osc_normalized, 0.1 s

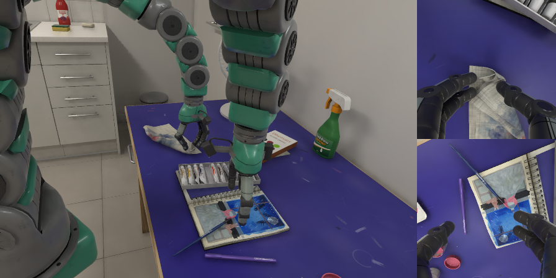R 383 -429 117, 1 0 -100, 79 62 1, 81, tips 0 -53 146, 12 45 147, -12 45 147. L 591 -128 31, 0 0 -100, -95 31 0, 26, tips 0 22 146, 12 -21 146, -12 -21 147. Camera -11 -615 498, 71 50 -50, 60 -80 7

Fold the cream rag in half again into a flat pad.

[0.055, 0.059, 0.006, 0.000, 0.000, 0.035, 0.00, 0.000, 0.013, 0.000, 0.000, -0.023, 0.000, 0.000, -0.023, 0.000, -0.004, -0.017, 0.014, 0.000, 0.000, 0.000, 0.58, 0.000, 0.000, 0.000, 0.000, 0.000, 0.000, 0.000, 0.000, 0.000]
